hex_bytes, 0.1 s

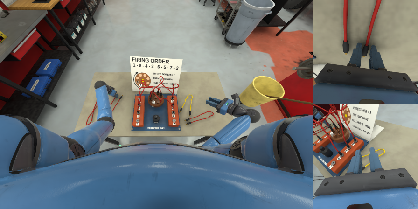R 350 609 339, -61 44 65, 73 0 68, 23. L -377 814 504, 9 97 23, -93 0 36, 24. Base. Head 0 63. Camera 832, 0 89 45, 100 0 0

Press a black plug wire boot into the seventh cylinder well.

800800800800800800C1F7F6802811800800800BE9800800800800800
